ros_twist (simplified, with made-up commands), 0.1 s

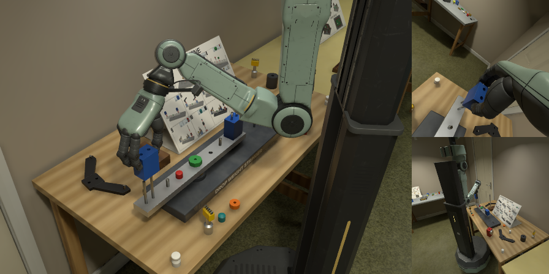R 417 102 242, 1 -1 -100, 57 82 0, 48, tips 19 23 148, 30 89 150, 8 89 150, -13 52 67. Base. Camera 209 894 895, 6 -80 -59, -100 -7 1

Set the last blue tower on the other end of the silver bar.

twist: {linear: {x: -0.004, y: 0.000, z: -0.019}, angular: {x: 0.00, y: 0.00, z: 0.00}}
gripper: {position: 0.033}
thumb: {thumb_x: 0.000, thumb_y: 0.000, thumb_z: 0.000}
index: {index_x: 0.000, index_y: 0.000, index_z: 0.000}
middle: {middle_x: 0.000, middle_y: 0.000, middle_z: 0.000}
ring: {ring_x: 0.000, ring_y: 0.000, ring_z: 0.000}
cmd_vel: {linear: {x: 0.000, y: 0.000}, angular: {z: 0.00}}
